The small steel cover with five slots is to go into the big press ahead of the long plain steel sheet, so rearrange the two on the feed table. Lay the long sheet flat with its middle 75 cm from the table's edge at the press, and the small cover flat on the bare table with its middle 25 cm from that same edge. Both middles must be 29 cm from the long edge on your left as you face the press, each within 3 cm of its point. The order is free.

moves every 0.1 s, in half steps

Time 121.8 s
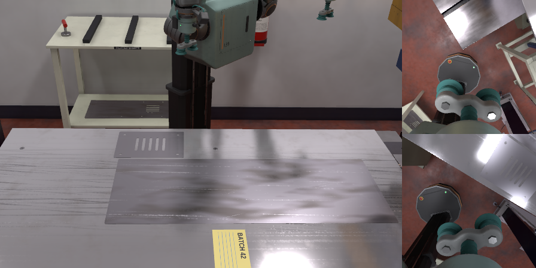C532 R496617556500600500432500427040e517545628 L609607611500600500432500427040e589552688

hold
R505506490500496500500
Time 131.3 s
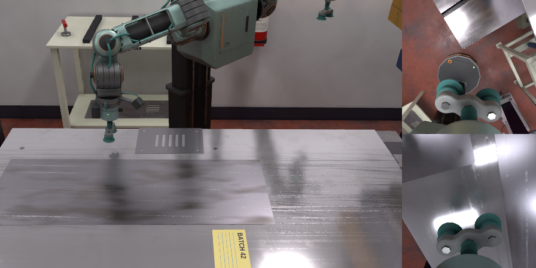C532 R441668519494600499504499400040e498590561 L609607611500600500432500427040e589552688

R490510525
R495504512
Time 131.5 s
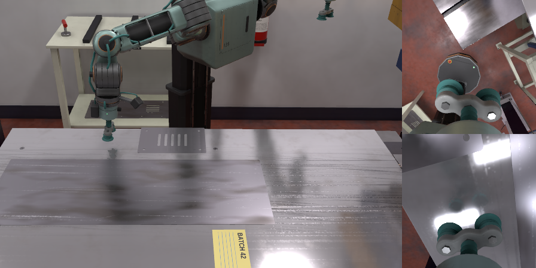C532 R440670522493600499504500400040e499591560 L609607611500600500432500427040e589552688

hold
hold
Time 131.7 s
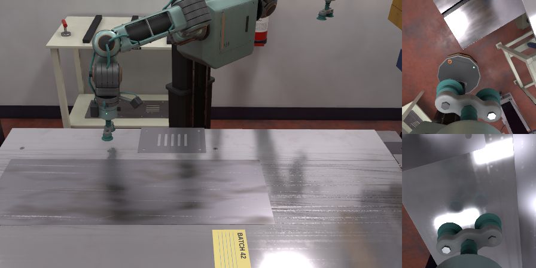C532 R440670523493600500504500400040e499591560 L609607611500600500432500427040e589552688

hold
R517502511
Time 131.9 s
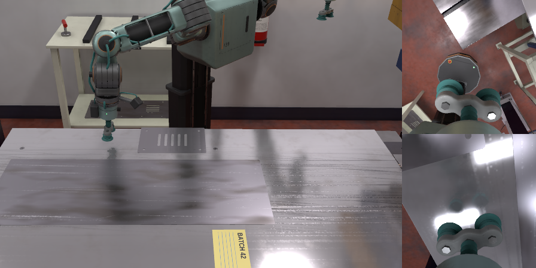C532 R440670523493600500504500400040e499591560 L609607611500600500432500427040e589552688

R536506523
R554508530
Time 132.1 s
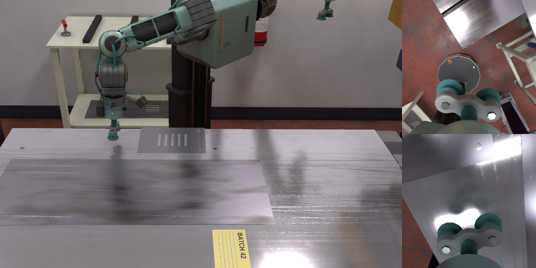C532 R445671526493600500504500400040e503591561 L609607611500600500432500427040e589552688

R565512535
R558524529
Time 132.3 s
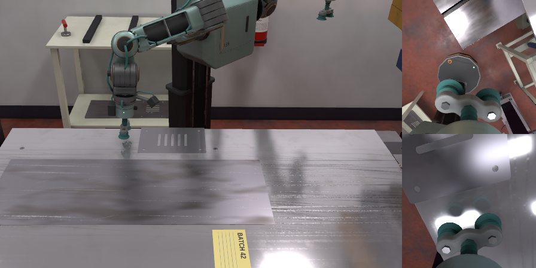C532 R452672529493600499504500400040e511591563 L609607611500600500432500427040e589552688

R540536521
R519536512
